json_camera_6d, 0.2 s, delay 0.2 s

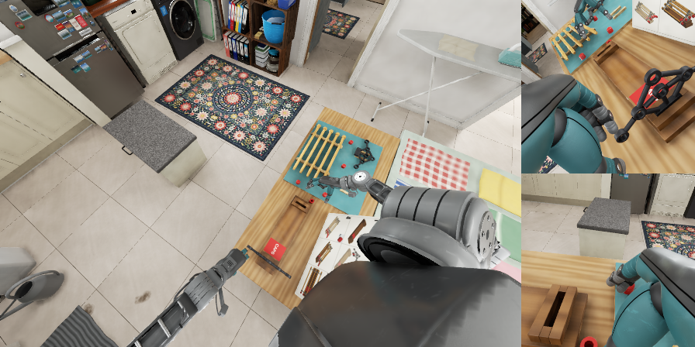R 289 103 889, -33 68 66, -71 -64 29, 96, tips 15 -10 123, 24 104 125, 6 104 125, -10 40 66. L -87 356 697, 0 42 91, -68 67 -31, 28, tips 15 -25 125, 24 -68 125, 6 -68 125, -10 -40 66. Base. Camera 1800, 0 -42 -91
{"right": {"position": [0.289, 0.103, 0.889], "rotation": [-0.617, 0.374, -0.693, -0.714, -0.636, 0.293], "gripper": 0.096, "thumb": [0.015, -0.010, 0.123], "index": [0.024, 0.104, 0.125], "middle": [0.006, 0.104, 0.125], "ring": [-0.010, 0.040, 0.066]}, "left": {"position": [-0.087, 0.356, 0.697], "rotation": [0.737, 0.613, -0.284, -0.675, 0.668, -0.313], "gripper": 0.028, "thumb": [0.015, -0.025, 0.125], "index": [0.024, -0.068, 0.125], "middle": [0.006, -0.068, 0.125], "ring": [-0.010, -0.040, 0.066]}, "base": [0.000, 0.000, 0.000]}

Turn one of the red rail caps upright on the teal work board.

{"right": {"position": [0.289, 0.125, 0.915], "rotation": [-0.622, 0.376, -0.687, -0.714, -0.633, 0.299], "gripper": 0.070, "thumb": [0.015, 0.006, 0.124], "index": [0.024, 0.090, 0.126], "middle": [0.006, 0.089, 0.125], "ring": [-0.010, 0.041, 0.065]}, "left": {"position": [-0.087, 0.356, 0.697], "rotation": [0.737, 0.613, -0.284, -0.675, 0.668, -0.312], "gripper": 0.028, "thumb": [0.015, -0.025, 0.125], "index": [0.024, -0.068, 0.125], "middle": [0.006, -0.067, 0.125], "ring": [-0.010, -0.041, 0.066]}, "base": [0.000, 0.000, 0.000]}
